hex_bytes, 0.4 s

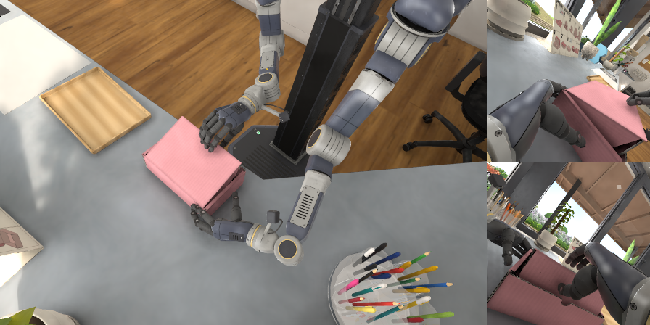R 1 684 453, -48 70 -53, -47 -72 -51, 45, tips 15 17 124, 21 76 126, 4 77 125, -13 77 122, -28 79 109. L 7 750 316, -36 34 87, 92 0 39, 96, tips 15 13 123, 21 -105 124, 4 -106 125, -12 -107 122, -28 -104 102. Base. Camera 1554, 10 86 51, 99 -11 0

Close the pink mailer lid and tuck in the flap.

8027E880DACE8227EC8AE8008008008008008008008008008008008008008008007FE7FC801800800800009800800800800800800800800800800800800800800800800800800
